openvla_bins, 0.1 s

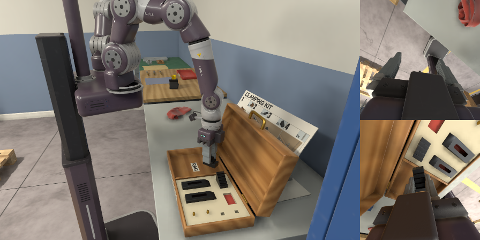R 107 135 835, 1 92 40, -61 32 -72, 28. L -293 -281 1432, 2 91 41, 59 32 -74, 94. Base. Camera 572, -1 -91 -40

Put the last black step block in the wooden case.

135 135 114 128 150 138 47 128 128 128 128 128 128 255 128 128 128
